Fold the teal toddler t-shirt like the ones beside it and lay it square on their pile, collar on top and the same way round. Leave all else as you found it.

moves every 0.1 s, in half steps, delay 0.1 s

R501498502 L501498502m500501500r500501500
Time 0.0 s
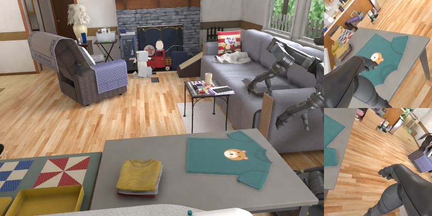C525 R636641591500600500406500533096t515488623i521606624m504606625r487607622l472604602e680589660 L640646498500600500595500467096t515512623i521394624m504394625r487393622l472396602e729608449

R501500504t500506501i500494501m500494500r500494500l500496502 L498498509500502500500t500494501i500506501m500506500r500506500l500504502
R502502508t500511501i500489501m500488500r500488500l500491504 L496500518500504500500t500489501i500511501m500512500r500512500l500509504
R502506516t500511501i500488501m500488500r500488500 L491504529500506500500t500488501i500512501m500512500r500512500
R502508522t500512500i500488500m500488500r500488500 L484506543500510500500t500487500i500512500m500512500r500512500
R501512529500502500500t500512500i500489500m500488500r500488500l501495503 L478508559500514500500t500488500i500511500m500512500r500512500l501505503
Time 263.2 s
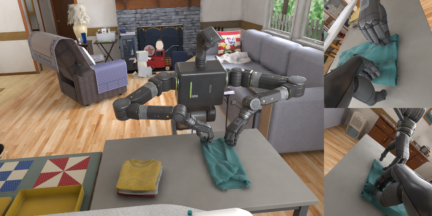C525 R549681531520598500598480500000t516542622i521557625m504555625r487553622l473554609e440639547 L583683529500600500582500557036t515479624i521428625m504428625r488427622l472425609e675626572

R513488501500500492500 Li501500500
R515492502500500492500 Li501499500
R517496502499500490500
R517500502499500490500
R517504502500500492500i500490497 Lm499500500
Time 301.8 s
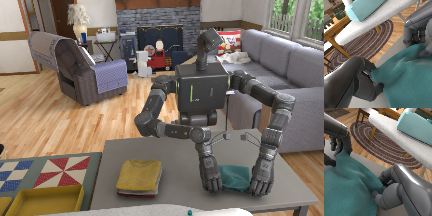C525 R548683447522597504502503400008t516536622i520558624m504561625r487557621l472559609e472646517 L581683442480598505532501595009t516463622i521439625m504438624r488440622l472438609e641633529

R499500502t500497501r500497500l500497500 L501500504t500503501m500501500r500503500l500503500
Ri500499500 Lt500503501
Rt499497501 Lt500503501
Ri500500501 Li500500501
hold
Rt499498501r500499500l500499500
Rm500499500 Lm500500501r500501500l500501500
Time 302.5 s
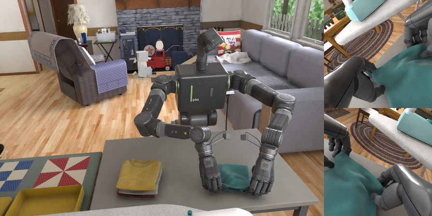C525 R548683447523597504502503400011t516532624i520558626m504559625r487553621l472555609e472646517 L581683442480598505532501595014t515468624i521439626m504439625r488444621l472442609e641633529

hold
Ri500499500m500498500r500499500
Rl500499500 L501498502510500499500t500503501i500498500m500498501r500496501l500496500
L501498504520500497500t500507501i500493500m500493501r500490500l500489500
Rt499499501i500499500r500499500 L499496502524500496500t500509500i500490500m500490500r500489500l499486500
L499496502526500495500m500491500r500491500l500489500
Rt499500500i500498499l501499500 L498494501528500497500m500492501r500492500l501494500
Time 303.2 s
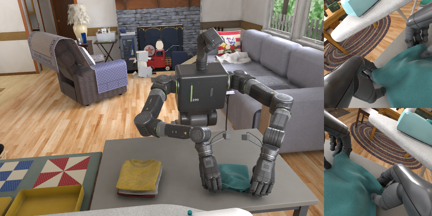C525 R548683447522597504502503400011t516532624i520557626m504558626r487552621l472554609e472646517 L581683443482597519531487594028t515475624i521431626m504433625r488436621l472430609e633631525

Rt499500500m500498500r500499500 L498494501528500497500m500494501r500490500
Rl500499500 L494494502524500496500m500495501r500490501
Rl500499500 L490496503518500497500m500496501
L488498503
L489500505r499495501
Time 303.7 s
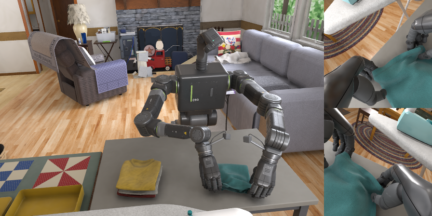C525 R548683447523597504502503400009t516532624i520556625m504557626r487551621l472553609e472646517 L580681443484591538530468590035t515478624i521429626m504427625r488427621l473426609e617628521

L493502506494500500500
L494502508486500502500m500500501r499496501
L498504509480500503500e566504514
L499506511476500504500m500501500r500497502
L501506510474500505500r500498502
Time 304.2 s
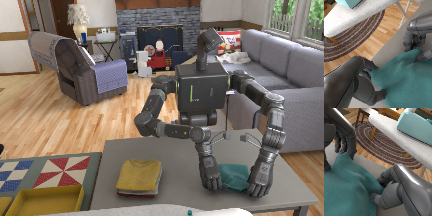C525 R548683447523597504502503400009t516532624i520556625m504557626r487551621l473552609e472646517 L579682444484595528531478593035t515478624i521429626m504427626r487426621l473426609e630629524

L500506508477502506500
L500506506481502505500m500501500r500498501
L498506507485500504500r500498501
hold
Lr500498500
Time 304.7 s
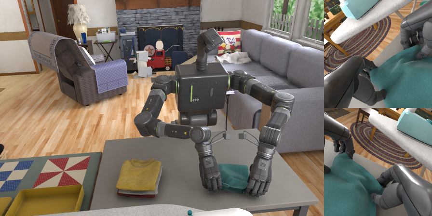C525 R548683447523597504502503400009t516532624i520556625m504557626r487551621l473552609e472646517 L579683444481598510532497595034t515478624i521429626m504428626r487427622l473426609e640631528

hold
Lt499500501r500499500
Rt500502500i500498500m500498499 Lt499498501i500504500m500503500r500502500l500502500
Rt500510497i500494498m501496498 L497500497512500499500t500496500i500506500m500505500r500505500l500504500
Rt501519494i500489497m501494497r500499500 L496496491526500495500t500494500i500506500m500505500l500504500
Rt502524491i499487495m501492497l500499500 L494496491531500494500t500494500i500507500m500505500r500505500l500505500
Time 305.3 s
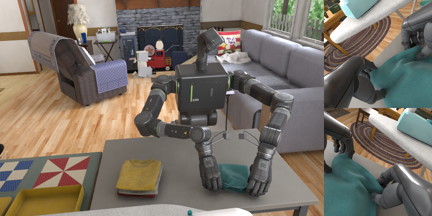C525 R548683447522597504502503400004t515535624i521554625m504555625r487551621l473552609e472646517 L579682443482597519531488594026t515475625i521434626m504433625r488431622l473430609e634630526

Ri499488495m500493497 L494496493532500496500t500495500i500507500m500505500r500505500l500505500
Rt503523491i499487495m500492497r500499500l500499500 L495498495522500498500t500495500i500507500m500505500r500505500l500505500
Rr500498500l500499500 L494498500512500499500t500495500i500507500m500506500r500504500l500505500
R501500502t503524491l500499500 L497500505496500499500t500494500i500507500m500506500r500504500l500506500
Rt503525490i499486494m500491496l500498500 L500500508482500503500t500494499i500508499m500506499r500504500l500506500
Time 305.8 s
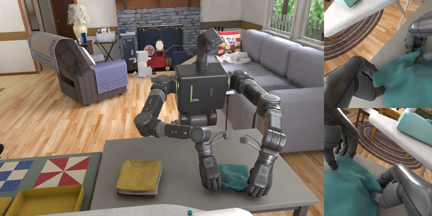C525 R548683447523597504502503400003t515536624i520553625m504555625r487548621l472551609e472646517 L577682443484593533531473591010t515468625i521443627m504441626r488439621l472438609e621629522

Rr500499500 L505502511478500504500t500493499i500509498m500506499r500504500l500506500
Ri500485494r500499500 L503500512478500504500t500493499i500508498m500506500r500504500l500506500e558502518
Re501494498 L503500510482500503500r500504500l500506500e543500516
L503500510488500503500t500498499i499503499m500505500r500504500l500506500e528502511
Lm500507499r500504500l500505500
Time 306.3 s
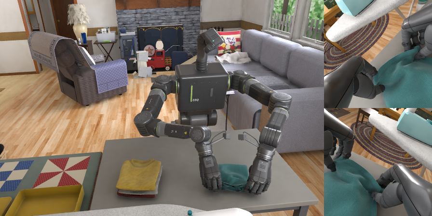C525 R548683447523597504502503400003t515536624i521553626m503554625r487547621l472549609e472645517 L578683444482597517531490594004t515466625i522447626m504448626r488445621l472448610e636630526

Rt503526490 Lt500491498i499506498m500502499r500507500
Lt501481494i499511496m501503497r500507500
Ri498485494m502491496 Lt502472490i499515494m501504496
Rt503526489 Lt503470488i498517493m501507496r500502500
Ri499484494m501490496
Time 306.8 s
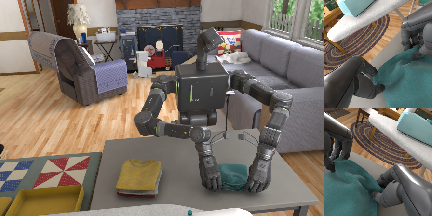C525 R548683447523597504502503400003t515536624i519553626m505554626r487547621l472549609e472645517 L578683444481597517532490594002t516464625i523447626m504448626r488453621l472451610e636630527

hold
Ri500484493
Rt503527489i498484493 Li499518493
hold
hold
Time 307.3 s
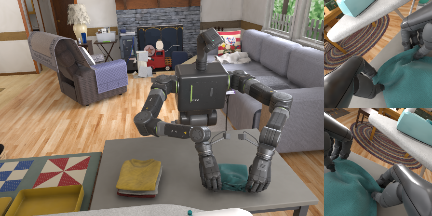C525 R548683447523597504502503400003t514536624i518553626m504554626r487547621l472549609e472645517 L578683444481597517532490594001t514464625i516447626m505448625r488453621l472451610e636630527

Rm501490496 Lt504471488i503518493m500508496
Rt504527489
hold
hold
Ri503483494
L499498502
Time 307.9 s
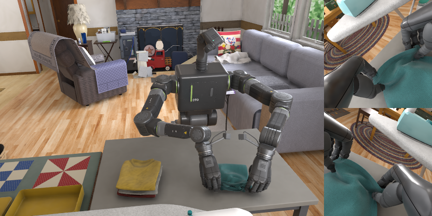C525 R548683447523597504502503400002t514536624i517553626m504553626r487547621l472549609e472645517 L578683444481597517532490594001t516464625i521448626m504448625r488453621l472451610e636630527

R499496502i500483493m501490495 L499494502
R499490502t502529488m501488495 L501486504
R499480504 L501478504
R500470506 L502470506
R500468508t502530488 L502468508
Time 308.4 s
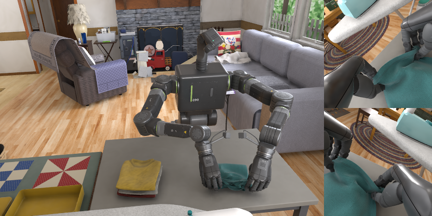C525 R548680447522597504502503400002t516535625i526550626m505554627r487547621l472549609e472643516 L578680445481597517532490594001t516464625i521448626m504448625r488453621l472451610e637628527

R499470511 L503470510
R499470513 L503472510
R499468513 L505472511
R500470516 L505474513
R500474516 L505476513
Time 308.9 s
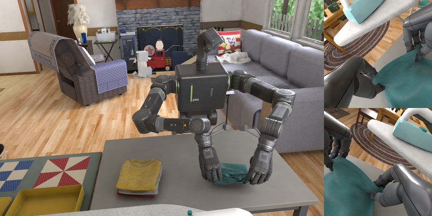C525 R548672450522597504502503400002t516535625i526550626m505554628r487547621l472549609e470640516 L579673447481597516532490594001t516464625i521448626m504448625r488453621l472451610e640625528

R502482514 L503480512
R501486510 L503486510
hold
hold
hold
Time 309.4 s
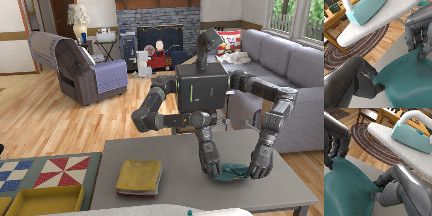C525 R548669453522597504502503400002t516535625i526550626m505554628r487547621l472549609e470639516 L580669449481597516532490594001t516464625i521448626m504448625r488453621l472451610e642623529

hold
hold
R500492508 L500490508496500501500
R501484512498498501500 L502484514494500502500
R503474520497496503500 L504474522492500500500
R505468526497496503500 L505466528490500501500e531480517
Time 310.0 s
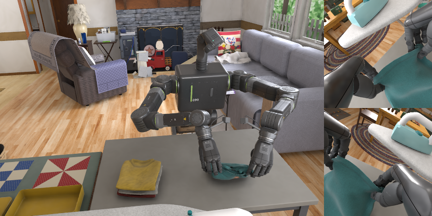C525 R548666455521598503504502400002t516535625i526550626m505554628r487547621l472549609e469638516 L580667451481597513531494595001t516464625i521448626m504448625r488453621l472451610e645622531

R504466532498496501500e491484498 L504462532490500501500
R505466534498496501500 L505464534492500500500
R505466536 L505466534494500502500
R506470538 L505470536
R506472540 L506472538500502500500
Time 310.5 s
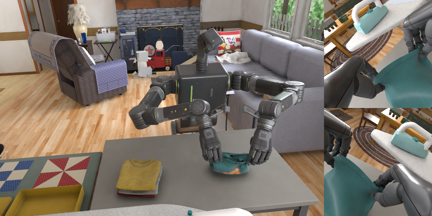C525 R550658464521598502506500400002t516535625i526550626m505554628r487547621l472549609e467635516 L582658459480598506531501595001t516464625i521448626m504448625r488453621l472451610e654617537

R505474542 L504474540500504500500
R505478542 L506476540500506500500
R506480538 L505478536
R504484530 L503484528502504499500
R502488522500502500500 L501490520
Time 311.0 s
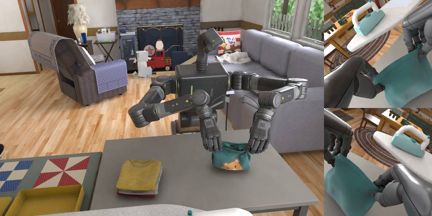C525 R551653473521598502506500400002t516535625i526550626m505554628r487547621l472549609e467633516 L583652469481598507535500594001t516464625i521448626m504448625r488453621l472451610e660615541

hold
hold
hold
hold
hold
